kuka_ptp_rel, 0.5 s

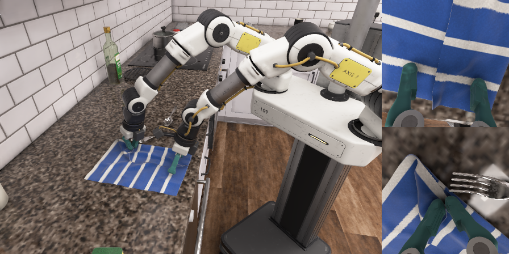R joints 11 57 -5 77 -8 38 74, 557 -345 16, 10 -19 -98, -99 -14 -7, 1. L joints -37 57 7 78 -13 28 1, 477 -180 18, 24 -18 -95, -75 -66 -6, 72. Torso joints 743. Camera 785 332 557, -48 -67 -56, -81 58 0

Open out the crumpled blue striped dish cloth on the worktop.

R: PTP_REL {A1 -0.52, A2 4.44, A3 0.20, A4 -8.76, A5 0.54, A6 4.42, A7 0.45}
R: GRIP(41.3)
L: PTP_REL {A1 -0.02, A2 0.12, A3 0.01, A4 -0.23, A5 0.01, A6 0.14, A7 -0.01}
L: GRIP(71.8)
